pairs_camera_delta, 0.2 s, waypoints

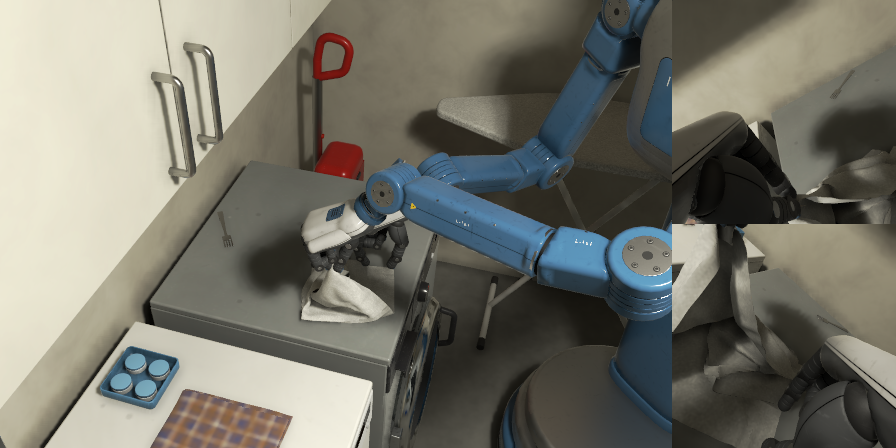R 101 87 1719, 1 77 64, -99 -9 12, 21, tips 21 36 177, 22 97 178, 9 61 105, -14 57 94, -30 56 85. L -7 82 1495, 3 71 70, 98 11 -15, 0, tips 21 -56 177, 23 -74 179, 9 -64 89, -14 -61 79, -31 -60 72. Camera 2044, 0 -77 -64

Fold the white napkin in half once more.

R: position x=+0 y=+2 z=+2 grip=+1 thumb thumb_x=+0 thumb_y=+0 thumb_z=+0 index index_x=+0 index_y=+0 index_z=+1 middle middle_x=+0 middle_y=+0 middle_z=-1 ring ring_x=+0 ring_y=+0 ring_z=+0 little little_x=+0 little_y=+0 little_z=+0 | L: position x=+0 y=+0 z=+0 grip=+1 thumb thumb_x=+3 thumb_y=-31 thumb_z=-12 index index_x=+6 index_y=+30 index_z=-13 middle middle_x=+0 middle_y=+0 middle_z=+0 ring ring_x=-1 ring_y=+0 ring_z=+0 little little_x=+1 little_y=+0 little_z=+0
